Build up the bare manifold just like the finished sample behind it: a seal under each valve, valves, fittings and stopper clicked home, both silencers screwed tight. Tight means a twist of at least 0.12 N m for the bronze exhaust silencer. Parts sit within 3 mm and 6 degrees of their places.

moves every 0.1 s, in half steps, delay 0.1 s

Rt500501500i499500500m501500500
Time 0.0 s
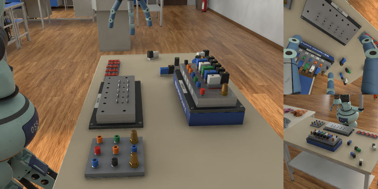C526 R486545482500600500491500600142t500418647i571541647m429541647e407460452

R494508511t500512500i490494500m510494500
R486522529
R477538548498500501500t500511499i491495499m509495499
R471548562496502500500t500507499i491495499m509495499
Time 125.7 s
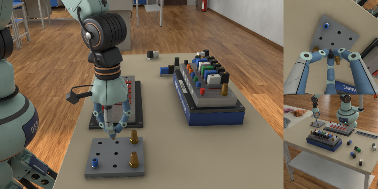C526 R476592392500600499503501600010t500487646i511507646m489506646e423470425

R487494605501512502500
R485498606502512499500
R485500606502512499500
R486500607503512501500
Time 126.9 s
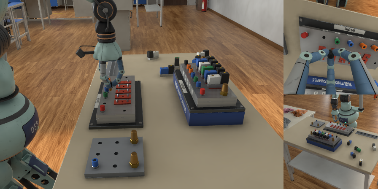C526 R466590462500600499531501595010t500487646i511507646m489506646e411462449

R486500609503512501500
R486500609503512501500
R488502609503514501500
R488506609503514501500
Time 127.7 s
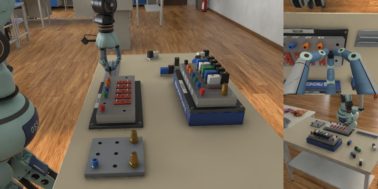C526 R460593507500600499547501588010t500487646i511507646m489506646e416467466

R500530515
R500514504t500511494i486492491m513492492
Rt500509495i488493492m511493493
Ri489493493m510493494
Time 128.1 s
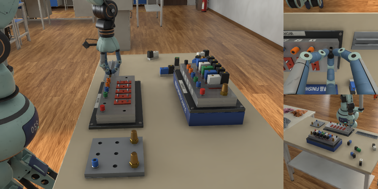C526 R460598510500600500547500588010t500487646i511507646m489506646e419470470

Rt500509496
R498502501
R496504502
R497506503
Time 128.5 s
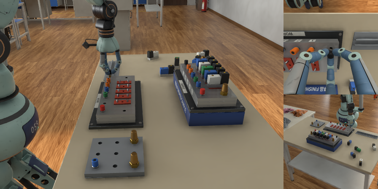C526 R460598511500600500547500588010t500486646i511506646m489506646e419470470

R499508503
R500512500
R499514498
R500514500
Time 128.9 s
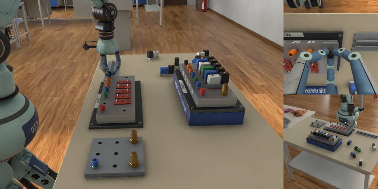C526 R459600511500600500547500588010t500486646i511506646m489506646e420471471

R500514500
R500512500
Rt500510495i488493494m512494494
R498504501t500511494i487492493m514493493
R498498501t500513493i485491491m515491491
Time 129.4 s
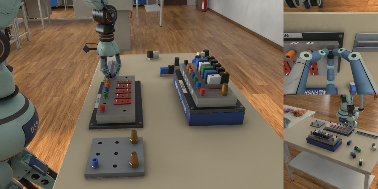C526 R460602511500600500547500588010t500487646i511507646m489506646e421472472

R500496500m516491490
R500496500i484491490
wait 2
Rt500507497i492495496m509495496
Rt500499500i500499500m501500500
R498492501t500498500i502501500m498501500
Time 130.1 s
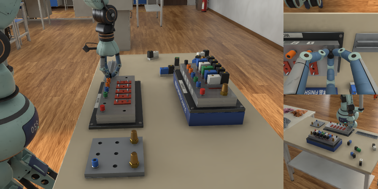C526 R460602511500600500547500588011t500487646i511507646m488507646e421471472

R499486498t500496500i503502500m497502500
R499474487t500495499i505503499m495503499
R501464471t500495500i505503500m495503500
R504468440
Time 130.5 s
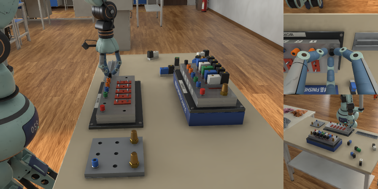C526 R459597509500600500547500588020t500482646i515509646m484509646e419470470

R504480414
R504490399
R503496397
R505498396
